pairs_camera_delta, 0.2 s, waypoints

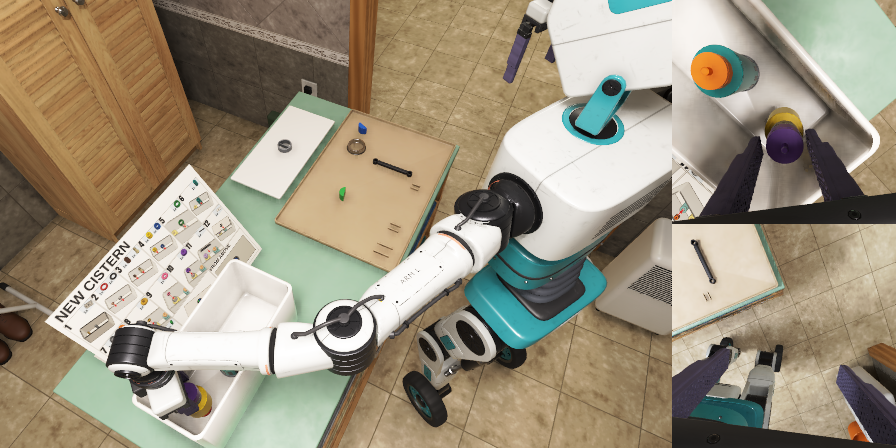R 459 -372 1051, 0 55 83, 84 -45 29, 128. L -285 323 848, 0 55 83, 47 73 -49, 52. Base. Camera 1849, 0 -55 -83

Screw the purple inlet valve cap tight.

L: position x=+0 y=+0 z=+0 rotation rx=-0.3 ry=-14.7 rz=-22.0 | base forward=+0 left=+0 turn_left=+0.0
